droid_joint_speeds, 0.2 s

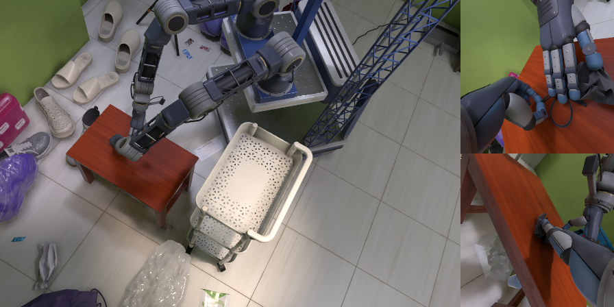R joints -8 82 11 80 -73 -22 19, 727 103 338, 5 4 -100, 43 90 5, 26, tips 46 87 62, 23 122 80, 3 129 86, -15 122 82. L joints 20 89 14 51 36 41 -112, 816 176 360, 0 0 -100, -45 90 0, 0, tips 15 -32 91, 16 -43 92, 5 -37 54, -8 -36 48. Torso joints 256. Camera 794 878 1842, -25 -35 -90, -95 28 16

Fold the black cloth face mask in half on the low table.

[0.00, 0.01, 0.00, 0.00, 0.02, 0.00, -0.02, 0.68, 0.000, 0.000, 0.000, 0.000, 0.000, 0.000, 0.000, 0.000, 0.000, 0.000, 0.000, 0.000, 0.00, 0.00, 0.00, 0.00, 0.00, 0.00, 0.00, 1.00, 0.000, 0.000, 0.000, 0.000, 0.000, 0.000, 0.000, 0.000, 0.000, 0.000, 0.000, 0.000, 0.000]
